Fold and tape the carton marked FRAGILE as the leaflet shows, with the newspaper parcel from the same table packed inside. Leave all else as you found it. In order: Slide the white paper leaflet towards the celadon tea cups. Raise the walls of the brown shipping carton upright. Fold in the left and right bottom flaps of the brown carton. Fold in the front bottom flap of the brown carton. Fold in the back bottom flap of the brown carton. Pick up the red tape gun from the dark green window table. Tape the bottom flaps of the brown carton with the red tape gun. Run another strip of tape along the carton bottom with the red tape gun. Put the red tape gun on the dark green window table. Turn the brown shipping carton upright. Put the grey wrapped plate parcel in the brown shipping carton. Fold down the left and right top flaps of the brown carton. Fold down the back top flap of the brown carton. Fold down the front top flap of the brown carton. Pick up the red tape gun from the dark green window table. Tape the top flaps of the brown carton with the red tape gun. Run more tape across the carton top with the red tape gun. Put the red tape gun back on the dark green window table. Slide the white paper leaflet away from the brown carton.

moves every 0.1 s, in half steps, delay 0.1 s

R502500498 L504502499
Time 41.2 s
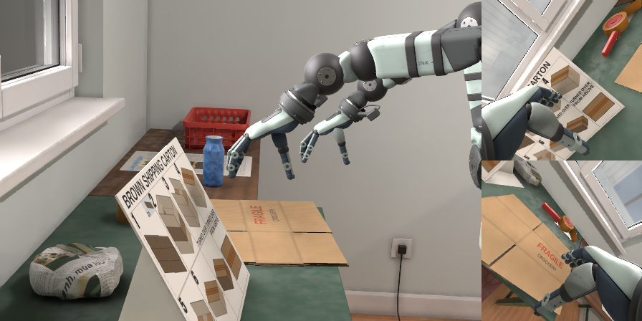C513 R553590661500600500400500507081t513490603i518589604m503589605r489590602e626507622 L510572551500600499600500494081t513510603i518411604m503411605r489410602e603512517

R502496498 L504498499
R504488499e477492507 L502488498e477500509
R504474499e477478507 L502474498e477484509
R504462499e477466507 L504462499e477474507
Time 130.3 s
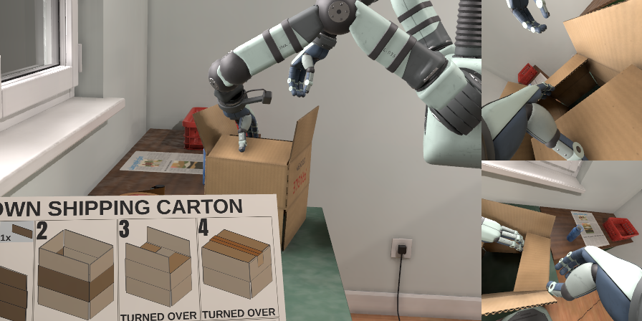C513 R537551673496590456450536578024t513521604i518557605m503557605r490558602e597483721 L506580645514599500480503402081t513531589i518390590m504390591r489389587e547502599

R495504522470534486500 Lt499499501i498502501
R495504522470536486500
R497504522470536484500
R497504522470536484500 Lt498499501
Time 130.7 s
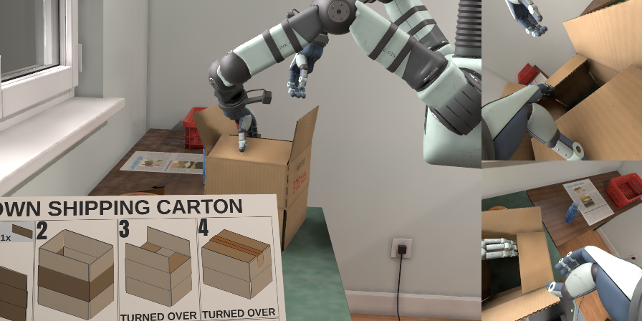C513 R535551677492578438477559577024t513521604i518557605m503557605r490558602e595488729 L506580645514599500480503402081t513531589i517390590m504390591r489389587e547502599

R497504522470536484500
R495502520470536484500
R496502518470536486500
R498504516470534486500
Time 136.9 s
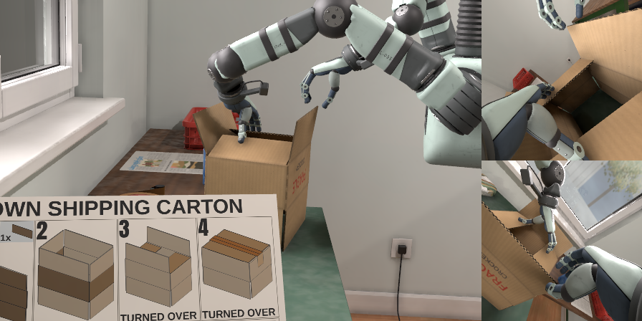C513 R545558665480598506406479527030t513518604i518560605m503560605r490561602e603476701 L507577653513599497473501404081t514531589i518390589m503389591r490389587e546504603

R495516505 Lt499499500
R487504506
R485498508 Lt499499501
R487496506
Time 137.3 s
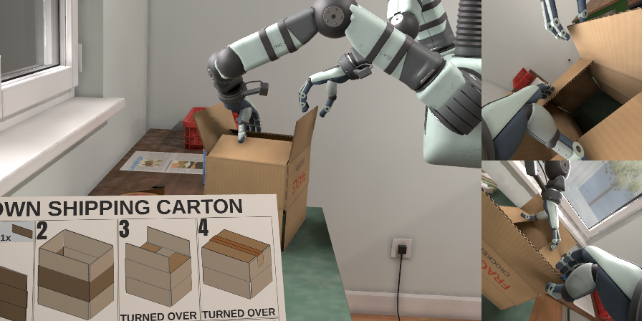C513 R543561666480598506406479527030t513518604i518560605m503560605r490561602e600477701 L507577653513599497473501404081t514531588i518390589m503390590r490389587e546504603

R489496505 L502504502500502500500
R491498505 L500504502500504500500m499502502
R491500507 L502506502500504500500
R491500507
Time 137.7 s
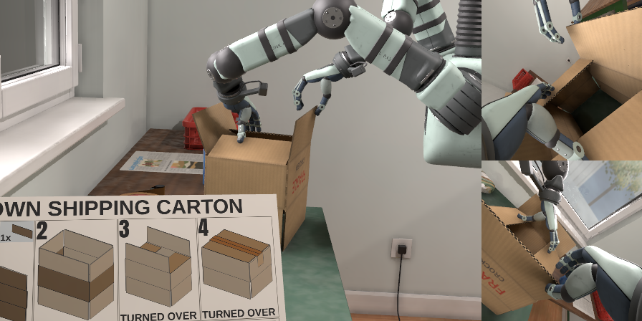C513 R541560666480598506406479527031t513517604i518560605m503560605r490561602e600478702 L507577653513599497471501404081t514531588i518390589m502390591r490389587e545505603

R491498505t500502501 L504506502500504500500
R492498503 Lm501501501
R491500505t501505500 L502508502m502501501
R491500505
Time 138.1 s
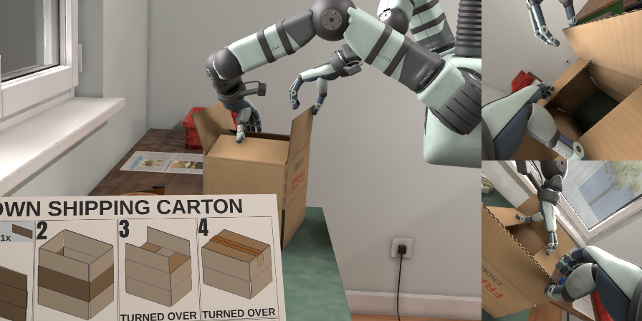C513 R538560667480598506406479527034t511514605i518560605m503560605r490561602e599478703 L507577653513599497469501405081t514531588i518390589m502390591r490389587e545506603

Rt502507499
hold
Rt503508499 Lt501498501
Rt503508499 Lm502502501
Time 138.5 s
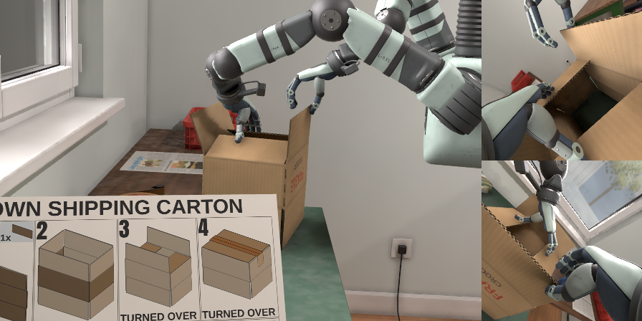C513 R537560667480598506406479527032t511515605i518560605m503560605r490561602e599478703 L506577653513599497469501405081t512531588i518390589m503389591r490389587e545506603

Rt504508499 Lt502498502
Rt504508499
Rt504508499 L504508501t503499502
Rt503507499 L504514499498502498500
L504520497
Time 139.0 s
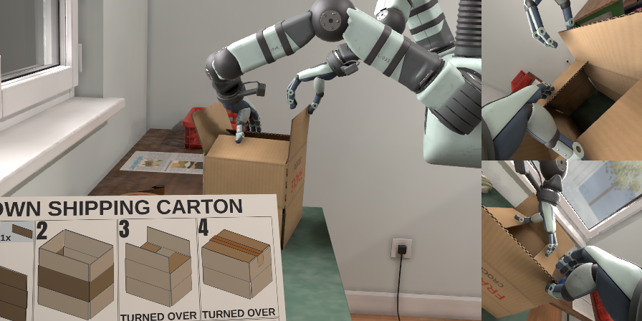C513 R537560667480598506406479527030t512518605i518560605m503560605r490561602e599478703 L506577653513599497469501405081t514532588i518390589m504389591r490389587e545507603

L504524497500502498500
L503526494500502498500t501498502
L503528494500502498500m500501501
L503528494t500498502
